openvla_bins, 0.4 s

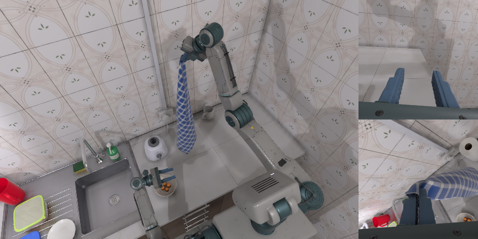R 23 -275 939, -45 16 88, 85 36 38, 2. L -41 315 1215, 96 -25 15, 28 73 -62, 40. Camera 2236, -8 -63 -77

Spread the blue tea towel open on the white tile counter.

128 128 128 128 128 128 0 128 128 128 128 128 128 93
